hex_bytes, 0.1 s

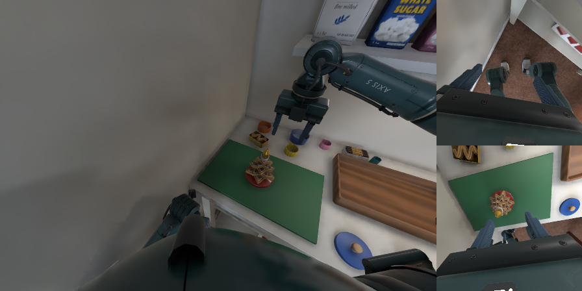R 207 294 345, -1 100 1, 87 1 -50, 66. L -84 601 164, 1 100 0, 98 -1 -21, 110. Base. Camera 1315, 0 70 71, 100 0 0

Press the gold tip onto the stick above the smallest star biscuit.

8158487E0800800800663800800800800800800000800800800
